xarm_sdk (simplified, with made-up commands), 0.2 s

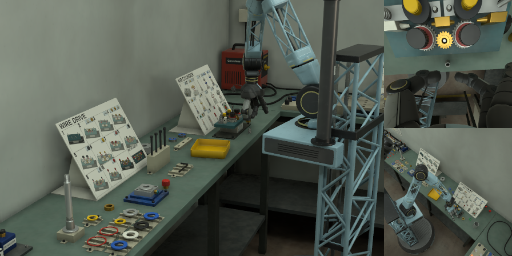R 478 -219 73, 0 0 -100, 10 -99 0, 28, tips 0 -27 158, 30 125 157, 0 24 160, -30 124 157. Base. Camera -811 2098 809, 55 -78 -28, -82 -57 -1
arm.set_servo_cartesian([477.8, -219.0, 72.7, -179.7, 0.0, 6.0])
arm.set_gripper_position(156)
arm.move_thumb(0.0, -26.9, 157.7)
arm.move_index(30.3, 125.0, 156.6)
arm.move_middle(0.0, 24.4, 159.8)
arm.move_ring(-30.3, 124.4, 157.2)
base.move(0.0, 0.0, 0.0)

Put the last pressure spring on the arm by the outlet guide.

arm.set_servo_cartesian([477.9, -219.0, 57.6, -180.2, -0.2, 6.0])
arm.move_thumb(0.0, -26.8, 157.7)
arm.move_index(30.3, 124.9, 156.7)
arm.move_middle(0.0, 23.8, 159.7)
arm.move_ring(-30.3, 124.5, 157.2)
base.move(-0.1, -0.1, 0.0)
